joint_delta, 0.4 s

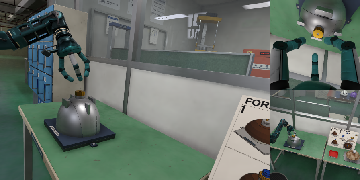R joints -13 21 102 -45 -102 -92, 556 22 240, 38 1 -92, -9 100 -3, 54, tips 0 -36 152, 31 18 152, -31 18 152. Torso joints 811. Base. Camera 559 -705 334, 31 93 -18, 95 -30 11

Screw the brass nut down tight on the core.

R473335705463737461500t500501499i501500500m500500500 B500500500
